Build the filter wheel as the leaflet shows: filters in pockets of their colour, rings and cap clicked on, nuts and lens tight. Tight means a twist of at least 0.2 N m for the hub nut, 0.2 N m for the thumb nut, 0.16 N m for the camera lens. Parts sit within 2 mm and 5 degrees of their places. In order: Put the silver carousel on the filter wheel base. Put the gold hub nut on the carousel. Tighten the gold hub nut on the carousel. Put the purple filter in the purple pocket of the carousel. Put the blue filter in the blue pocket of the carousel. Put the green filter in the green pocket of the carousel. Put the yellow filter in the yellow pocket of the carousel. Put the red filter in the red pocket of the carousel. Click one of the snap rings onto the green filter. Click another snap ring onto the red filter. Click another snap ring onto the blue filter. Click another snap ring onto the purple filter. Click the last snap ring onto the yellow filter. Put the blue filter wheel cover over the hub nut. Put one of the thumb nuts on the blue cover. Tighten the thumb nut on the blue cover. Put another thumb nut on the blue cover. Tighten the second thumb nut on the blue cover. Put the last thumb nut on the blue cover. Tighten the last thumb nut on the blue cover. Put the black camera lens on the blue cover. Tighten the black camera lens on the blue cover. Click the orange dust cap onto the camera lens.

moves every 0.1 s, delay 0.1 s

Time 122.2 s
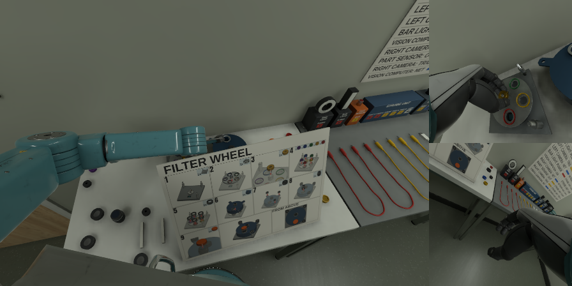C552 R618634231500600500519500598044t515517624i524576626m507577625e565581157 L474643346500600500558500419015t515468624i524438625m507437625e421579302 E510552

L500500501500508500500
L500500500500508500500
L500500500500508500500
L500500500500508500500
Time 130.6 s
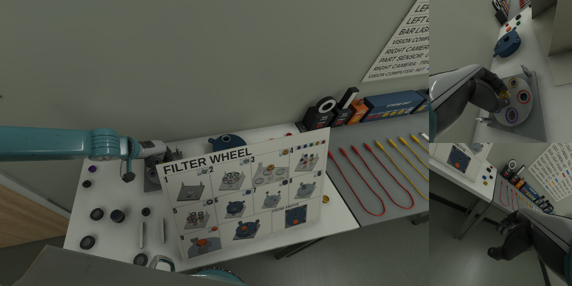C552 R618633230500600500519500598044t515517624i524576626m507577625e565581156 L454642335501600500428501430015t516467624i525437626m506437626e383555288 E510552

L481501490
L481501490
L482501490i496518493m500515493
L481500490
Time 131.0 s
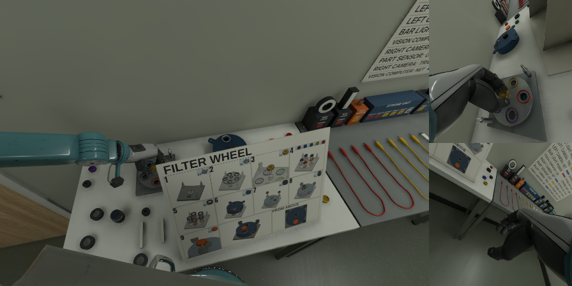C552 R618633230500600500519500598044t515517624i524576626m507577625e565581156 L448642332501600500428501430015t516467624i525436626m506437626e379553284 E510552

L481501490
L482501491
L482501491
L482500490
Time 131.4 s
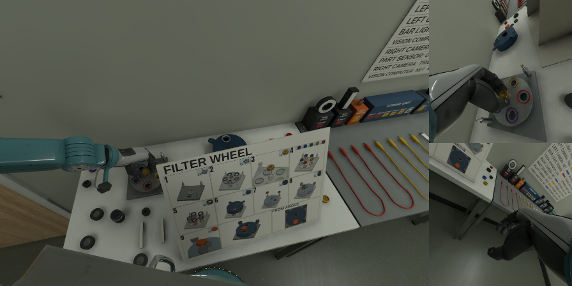C552 R618633230500600500519500598044t515517624i524576626m507577625e565581157 L442642329501600500428501430015t516467624i524436626m506437626e376551279 E510552

L481500490
L481501490
L483501491
L484501492
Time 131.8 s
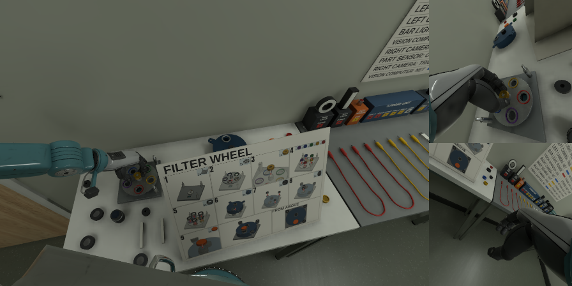C552 R618633230500600500519500598044t515517624i524576626m507577625e565581157 L435642326501600500428501430015t515467624i524436626m506437626e373549275 E510552

L487501493
L489501494
L492501496
hold
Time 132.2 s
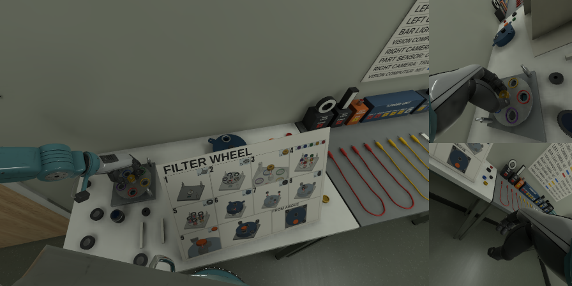C552 R618633230500600500519500598044t515517624i524576626m507577625e565581156 L431642323501600500428501430015t515467624i524436626m506437626e371548272 E510552

hold
hold
L500500500500500500500
hold
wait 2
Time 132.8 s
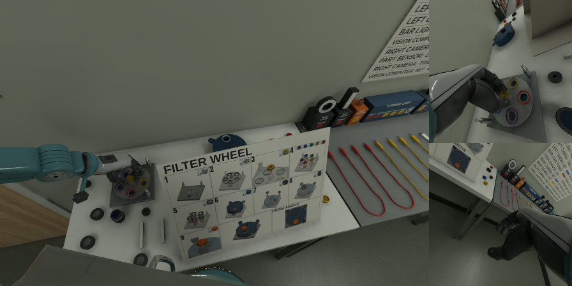C552 R618633230500600500519500598044t515517624i524576626m507577625e565581157 L431642323501600500428501430016t515468624i524437625m506438625e371548271 E510552

hold
L500500500
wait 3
L499500499t501485495i498511496m500509496
L497500499t500496499i500503499m500502499
L496500498t500501500i500499500m500499500
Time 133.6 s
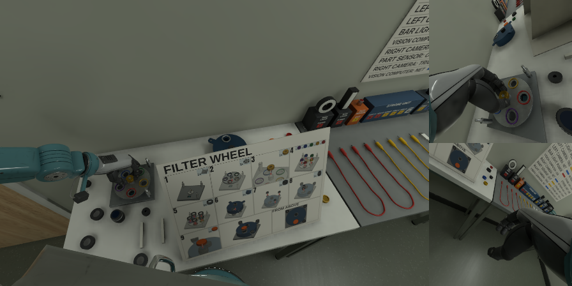C552 R618633230500600500519500598044t515517624i524576626m507577625e565581157 L431642323501600500428501430016t515469624i524438625m506438625e371548272 E510552

L496500498500500501500t500502500i500499500m500499500
Lt500503500i499499500m500499500
Lt500504500i499500499m500499499
Lt500507500i499496499m500495499
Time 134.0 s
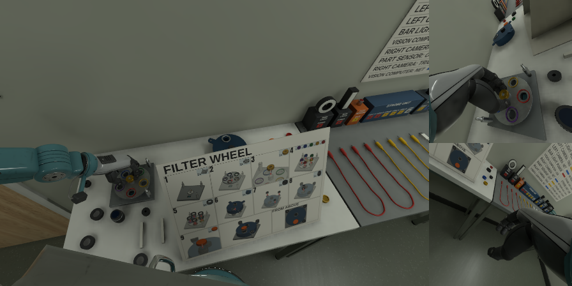C552 R618633230500600500519500598044t515517624i524576626m507577625e565581157 L430642323500600500428500430021t515470624i525433626m506434626e371547271 E510552

Li499495499m500494499
Lt500505500m500494499
Li499497500m500498500
Li500499500
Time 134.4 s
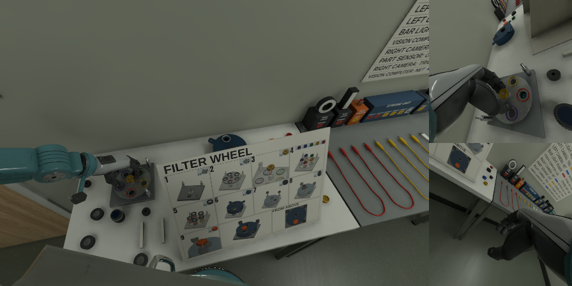C552 R618633230500600500519500598044t515517624i524576626m507577625e565581157 L430642323500600500428500430033t515476624i523428625m506428625e371547271 E510552

Li500501500
L501497500i501502500m500501500
L501491501500499500500
L502485504500496500500
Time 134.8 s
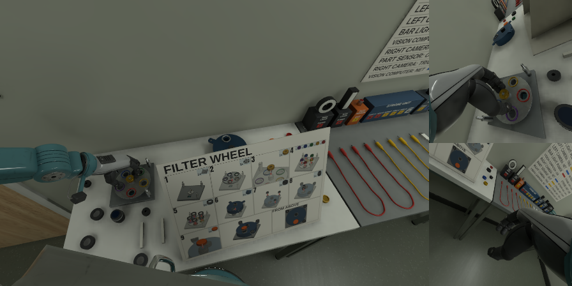C552 R618633230500600500519500598044t515517624i524576626m507577625e565581157 L430642323500600500429500430034t515478624i524428625m506428625e371547271 E510552

L505481510500489500500
L507483516499481500500
L506490517499474500500
L503497513500470500500
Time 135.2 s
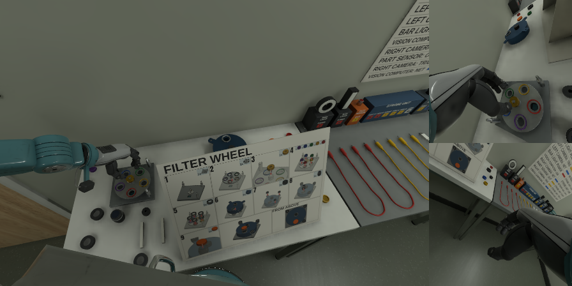C552 R618633230500600500519500598044t515517624i524576626m507577625e565581157 L432635328500600499444499417034t515478624i524429625m506428625e370546270 E510552

L497500504501467500500
L491501496501467500500
L488502490501467500500
L486502487500467500500
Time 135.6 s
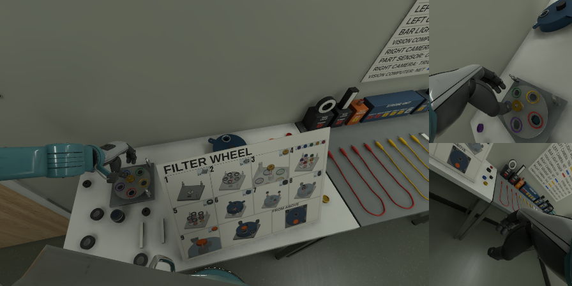C552 R618633230500600500519500598044t515517624i524576626m507577625e565581157 L430635329500600500489500401034t515478624i524429625m506428625e372549272 E510552

L484502485500467500500
L482503484500468501500e503504505
L480504486500468501500
L478506488500468500500
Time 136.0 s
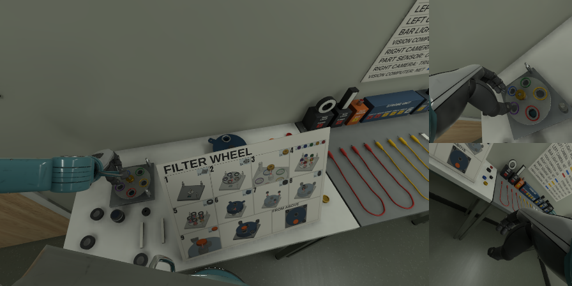C552 R618633230500600500519500598044t515517624i524576626m507577625e565581157 L423635322500600500536500407034t515478624i524429625m506428625e373552273 E510552

L474510491499468500500
L468511498500470501500
L461511510500474501500
L457509522500479501500
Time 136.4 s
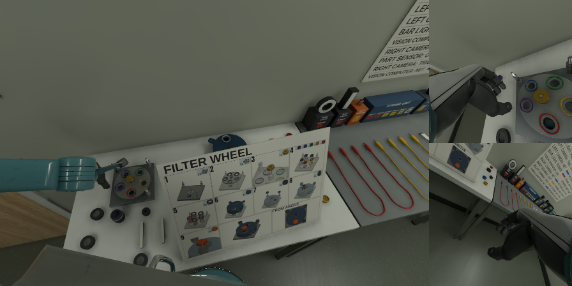C552 R618633230500600500519500598044t515517624i524576626m507577625e565581157 L410640320500600500574500432034t515478624i524429625m506428625e374554274 E510552

L458502533500487500500
L462495538500494500500
L469493533
L479496523500499501500
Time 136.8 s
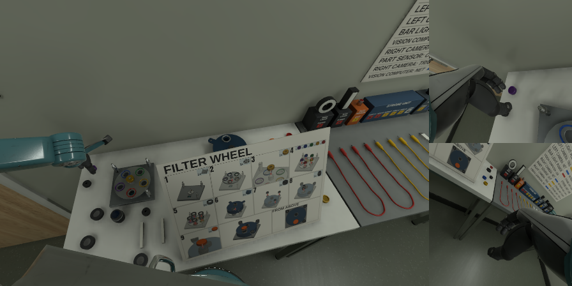C552 R618633230500600500519500598044t515517624i524576626m507577625e565581157 L393640334500600500584500446034t515478624i524429625m506428625e374553274 E510552

L490503511
L497508503e503502505
L500507500e502500504
hold
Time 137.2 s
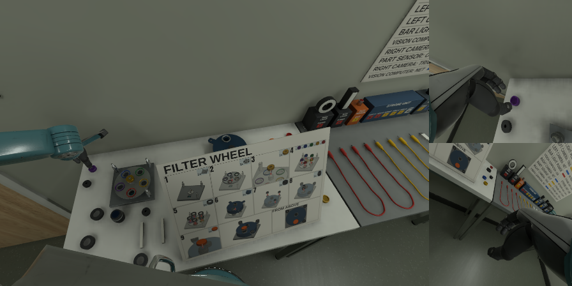C552 R618633230500600500519500598044t515517624i524576626m507577625e565581157 L389641339499600500584500446034t515478624i524429625m506428625e374553276 E510552

hold
L501504500
L502509500
L503514501
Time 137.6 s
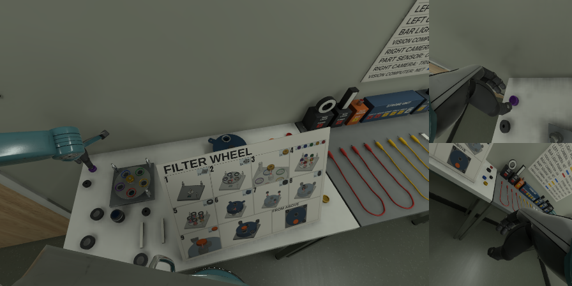C552 R618633230500600500519500598044t515517624i524576626m507577625e565581157 L390643339499600500584501446034t515478624i524429625m506428625e375553277 E510552

L503516501
L501515500
L500512500
L499509500
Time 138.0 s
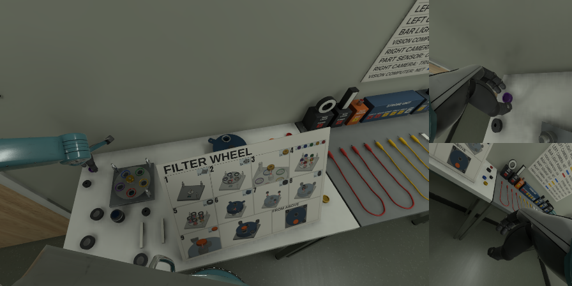C552 R618633230500600500519500598044t515517624i524576626m507577625e565581157 L390649339499600500584501446034t515478624i524429625m506428625e377556279 E510552

L500506500
L500503500
hold
Lt500497500i500501500m500501500
Lt501492499i499504499m500504499
Lt501487498i499506499m500506499
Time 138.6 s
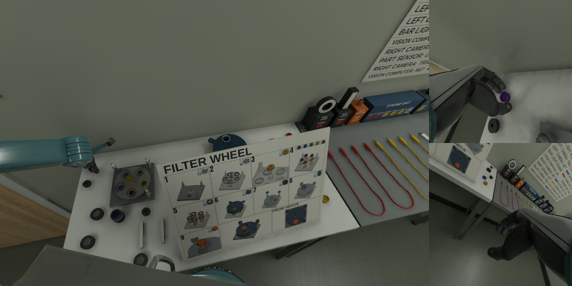C552 R618633230500600500519500598044t515517624i524576626m507577625e565581157 L390651339499600500584501446034t515478624i524429625m506429625e378558280 E510552

Lt501487497i499506499m500506498
Lt501490498i500505500m500505499
Lt500493498i500505499m500505499
L501499500i500506499
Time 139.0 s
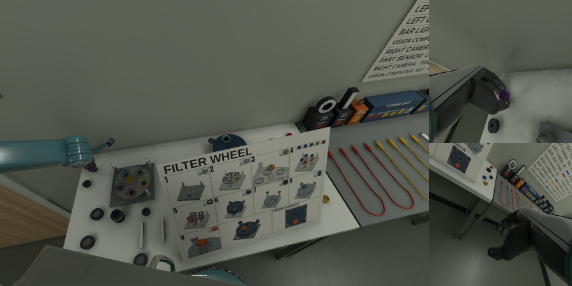C552 R618633230500600500519500598044t515517624i524576626m507577625e565581157 L390651339499600500584501446019t516468622i523434625m506434624e378558280 E510552

L500493500t500492499m500505499
L501485500t501492498i499506499m500505499
L508479495500501500500t501491498
L517478489500503500500t501490497i499506499m499506498
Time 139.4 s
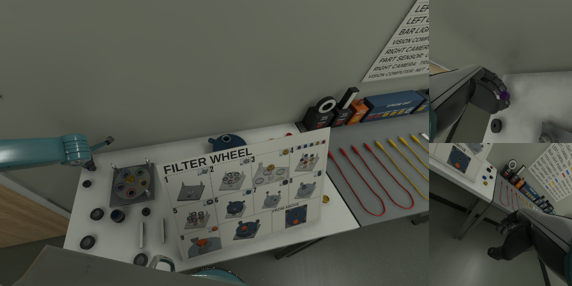C552 R618633230500600500519500598044t515517624i524576626m507577625e565581157 L391648339499600500584501446018t516468623i524435625m507435624e377556279 E510552

L532483481500506500500t501489497
L544490473500508500500
L550493470500509500500
L549494470499509500500e507507509
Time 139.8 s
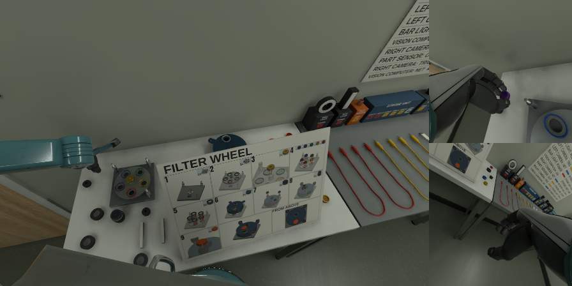C552 R618633230500600500519500598044t515517624i524576626m507577625e565581157 L403641331499600500580501440017t516468623i524435625m506436624e375554277 E510552

L542496474499507499500e509507511
L533499480500506499500i499507498m501505499
L518506488
L506510496
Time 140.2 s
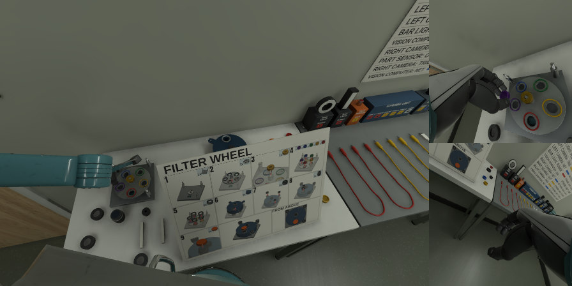C552 R618633230500600500519500598044t515517624i524576626m507577625e565581157 L421639320499600501573501431017t516468623i524435625m506436624e378558280 E510552

L501508500499500500500
hold
hold
Lt500494499i499505499m500503499
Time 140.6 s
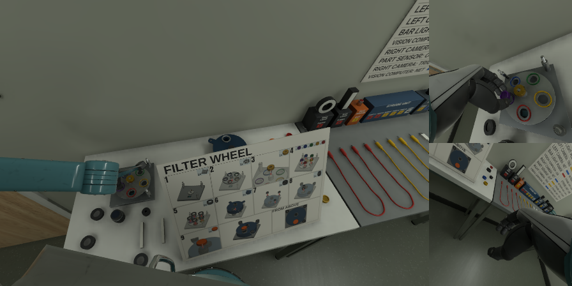C552 R618633230500600500519500598044t515517624i524576626m507577625e565581157 L423642319499600500572500431017t516468623i524435625m507436625e380560281 E510552

hold
L500502500
L500504500t501492498
L500504499
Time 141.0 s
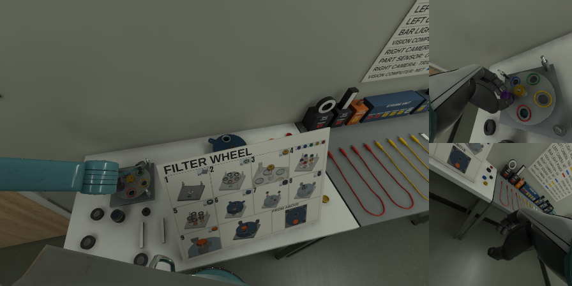C552 R618633230500600500519500598044t515517624i524576626m507577625e565581157 L423642319499600500572500431018t516469624i524436625m507436625e380560281 E510552

L500504499
L500505500
L500505500
L500503500
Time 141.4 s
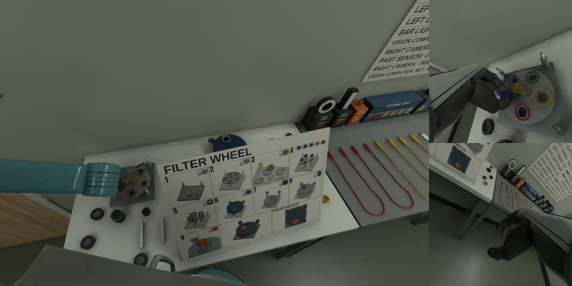C552 R618633230500600500519500598044t515517624i524576626m507577625e565581157 L423644319499600500572500431018t516469624i524436625m507436625e380561282 E510552

L500503500
Lt501490497
Lt501489496i499505498
L500500500t501487496i498506498m500503499
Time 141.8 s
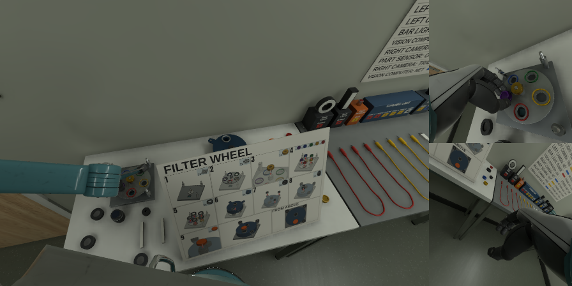C552 R618633231500600500519500598044t515517624i524576626m507577625e565581157 L423645319499600500572501431018t516469624i524436625m507437624e380562282 E510552

hold
Lm500504499
hold
hold
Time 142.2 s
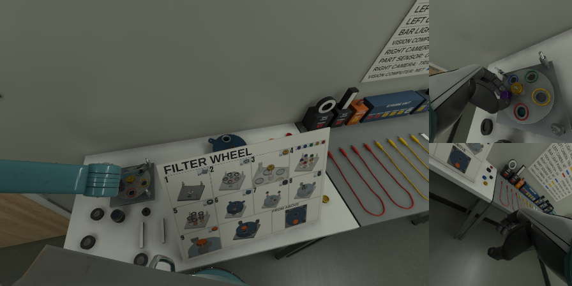C552 R618633230500600500519500598044t515517624i524576626m507577625e565581157 L423645319499600500572500431018t516469624i523436625m507436624e381562282 E510552

hold
Lt501494498i500503499m500502499
L499501500t500499500i500500501m500500501
Lt500501500i500499500m500499500
Lt500501500i500498500m500498500
L500501500t500502500i500498499m500497500
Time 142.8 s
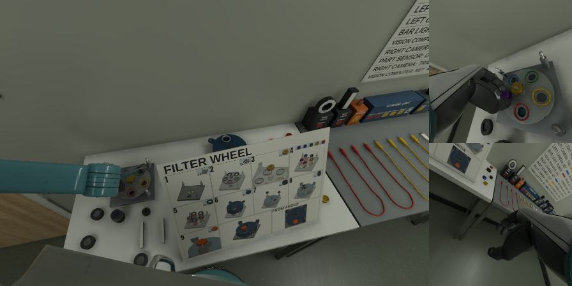C552 R618633230500600500519500598044t515517624i524576626m507577625e565581157 L423645319499600500572500431020t516470624i524435626m507436625e380562282 E510552

Lt500502500i500497500m500496500
Lt500506500i500495500m500495500
Lt499505500i500496500
hold
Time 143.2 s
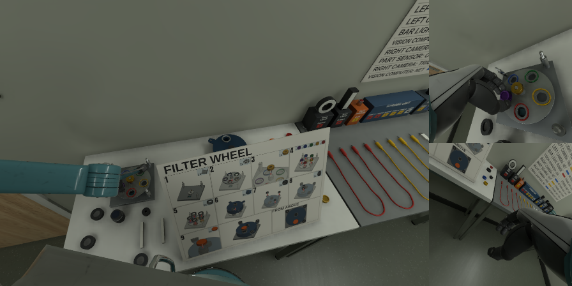C552 R618633230500600500519500598044t515517624i524576626m507577625e565581157 L423645319499600500572500431026t516473624i524431625m507432624e380562282 E510552

Lt499502500i500499500m500498500
Lm500499501
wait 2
L500501500
L500497500
L500490500
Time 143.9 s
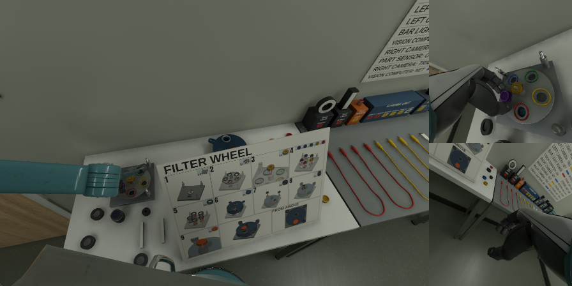C552 R618633230500600500519500598044t515517624i524576626m507577625e565581157 L423645319499600500572500431033t515477624i524429625m507429625e381562282 E510552

L500481502
L499473505
L498469510
L497471515
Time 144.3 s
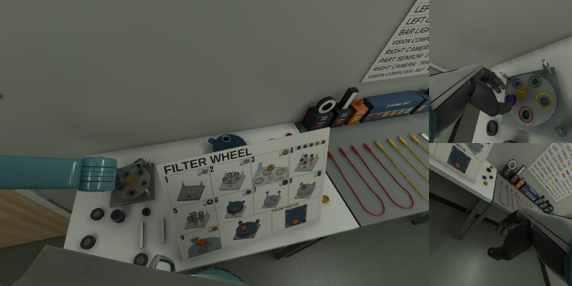C552 R618633230500600500519500598044t515517624i524576626m507577625e565581157 L422638320500600500572500431033t515477624i524429625m507429625e379559281 E510552

L497477516
L497485512
L498492506
L499497502
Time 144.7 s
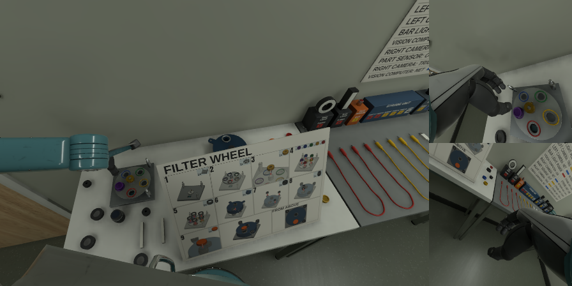C552 R618633230500600500519500598044t515517624i524576626m507577625e565581157 L421628325499600500572500431033t515477624i524429625m507429625e377554280 E510552

hold
hold
B500499501
B502493510
B505482526
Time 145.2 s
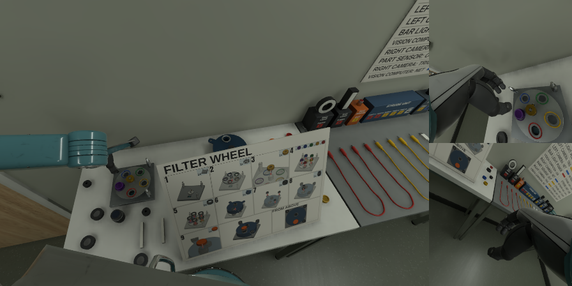C552 R618633230500600500519500598044t515517624i524576626m507577625e565581157 L421627326499600500572500431033t515477624i524429625m507429625e377554280 E510552

B508470543
B511462554
B513458560
B513459559
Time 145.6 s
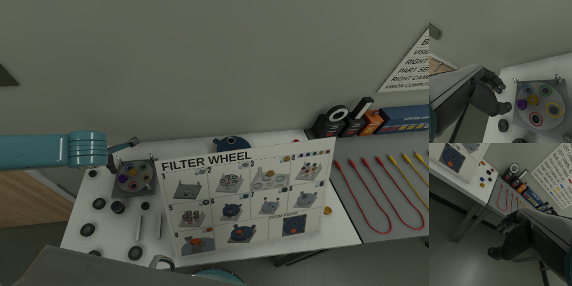C552 R618633231500600500519500598044t515517624i524576626m507577625e565581157 L421627326499600500572500431033t515477624i524429625m507429625e377554280 E510552

B511464552
B508473539
B504485522
hold
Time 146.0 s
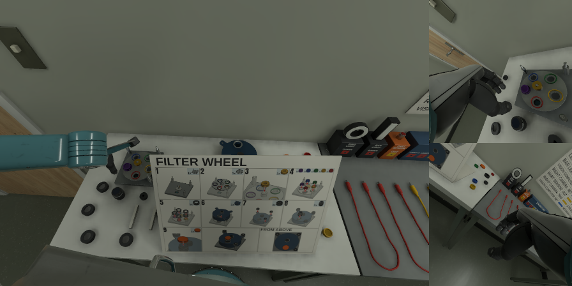C552 R617634231500600500519500598044t515517624i524576626m507577625e565581157 L421627326499600500572501431033t515477624i524429625m507429625e376554280 E510552

hold
hold
hold
hold
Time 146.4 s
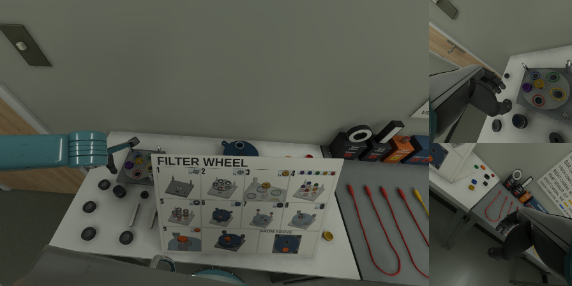C552 R618633230500600500519500598044t515517624i524576626m507577625e566581157 L421627326499600500572500431033t515477624i524429625m507429625e377554280 E510552

hold
hold
R494501510500495500500t500505500i500495500m499495500
R487502522500490500500t500510499i499495499m499495499
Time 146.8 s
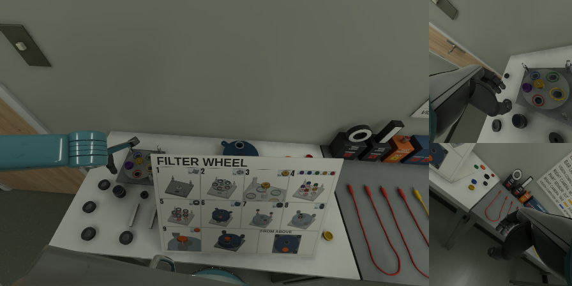C552 R618633230500600500519500598044t515517624i524576626m507577625e565581157 L421627326499600500572500431033t515477624i524429625m507429625e377554280 E510552

R479503534500485500500t500502500i500498500m500498500
R473503542500481500500t500505499i500496499m500497499
R471503546500479500500t501516496i499490498m500491498
R471504547500478500500t500503500i500498500m500499500
